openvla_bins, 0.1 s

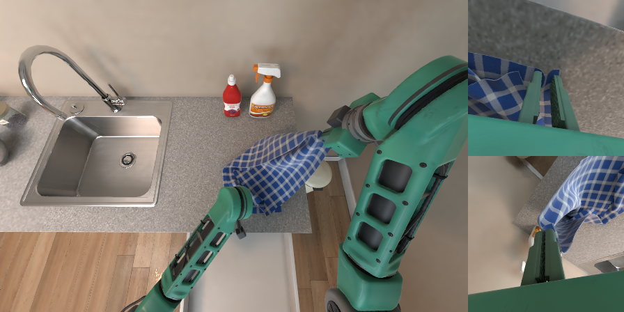R 231 -51 439, 0 4 100, -58 81 -3, 3. L 2 207 663, 0 36 93, -100 0 0, 15. Base. Head 0 69. Camera 851, 0 -36 -93

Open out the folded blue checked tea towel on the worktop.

128 128 128 128 128 128 14 129 128 128 129 128 128 28 128 128 128 128 128
